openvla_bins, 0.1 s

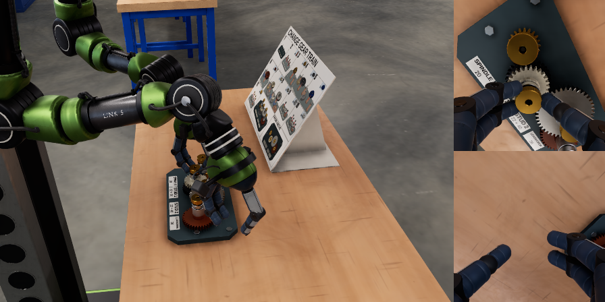R 11 125 805, 2 84 53, -79 -31 53, 38, tips 0 -28 145, 12 27 146, -12 27 146. L -77 38 1090, 2 84 54, 87 24 -42, 19, tips 0 20 145, 12 -16 146, -12 -17 146. Base. Camera 698, -2 -85 -53

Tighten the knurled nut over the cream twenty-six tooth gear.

128 128 128 128 128 128 76 128 128 128 128 128 128 128 128 128 128 128 128 128 128 128 8 128 128 128 128 128 128 128 128 128 128 128 128
